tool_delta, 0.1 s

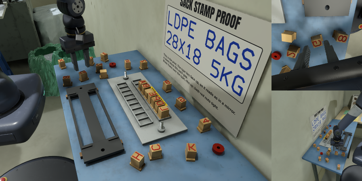R -211 394 710, 0 100 0, -78 0 -62, 36. Camera 460, 0 59 81, 100 1 0

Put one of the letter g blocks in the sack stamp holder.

R500501512
